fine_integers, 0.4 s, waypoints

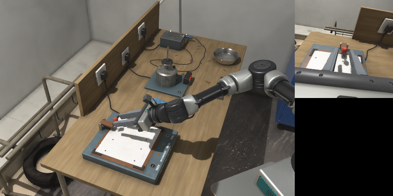R 556 466 118, 61 61 -50, 71 -70 0, 38. Camera -278 692 966, 70 -29 -65, -38 -93 1
55591,46613,11824,-22475,-9375,-12962,3760

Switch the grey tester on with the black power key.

46861,43534,11712,-23468,-9751,-11665,4060
